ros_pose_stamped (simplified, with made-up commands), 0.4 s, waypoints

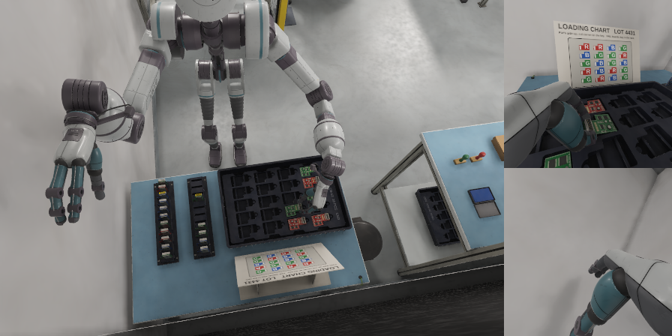R 930 -234 904, 81 0 -59, 59 -1 81, 119, tips 21 -14 152, 30 130 154, 6 130 154. L 707 390 60, 7 -57 -82, -99 -11 0, 12, tips 22 -36 153, 23 -82 155, 9 -56 79. Base. Camera 1155 101 1582, -40 3 -92, 5 100 2
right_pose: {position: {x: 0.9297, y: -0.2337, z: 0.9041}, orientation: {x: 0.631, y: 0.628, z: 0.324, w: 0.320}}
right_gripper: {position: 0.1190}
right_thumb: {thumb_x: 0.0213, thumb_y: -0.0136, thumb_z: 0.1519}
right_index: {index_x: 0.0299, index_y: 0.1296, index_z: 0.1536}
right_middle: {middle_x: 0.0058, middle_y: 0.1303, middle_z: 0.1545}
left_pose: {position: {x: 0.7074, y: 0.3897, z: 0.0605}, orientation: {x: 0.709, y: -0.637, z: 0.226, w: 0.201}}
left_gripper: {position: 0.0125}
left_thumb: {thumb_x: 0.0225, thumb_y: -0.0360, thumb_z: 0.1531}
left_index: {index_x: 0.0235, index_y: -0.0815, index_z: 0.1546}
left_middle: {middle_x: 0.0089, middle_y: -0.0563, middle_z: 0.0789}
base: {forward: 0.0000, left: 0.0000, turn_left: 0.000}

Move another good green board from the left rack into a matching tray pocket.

right_pose: {position: {x: 0.9293, y: -0.2341, z: 0.9031}, orientation: {x: 0.632, y: 0.631, z: 0.320, w: 0.316}}
right_thumb: {thumb_x: 0.0212, thumb_y: -0.0135, thumb_z: 0.1519}
right_index: {index_x: 0.0300, index_y: 0.1295, index_z: 0.1536}
right_middle: {middle_x: 0.0057, middle_y: 0.1302, middle_z: 0.1545}
left_pose: {position: {x: 0.7075, y: 0.3898, z: 0.0590}, orientation: {x: 0.708, y: -0.635, z: 0.231, w: 0.203}}
left_gripper: {position: 0.0133}
left_thumb: {thumb_x: 0.0224, thumb_y: -0.0350, thumb_z: 0.1530}
left_index: {index_x: 0.0235, index_y: -0.0826, index_z: 0.1546}
left_middle: {middle_x: 0.0089, middle_y: -0.0564, middle_z: 0.0789}
base: {forward: -0.0001, left: 0.0004, turn_left: 0.000}
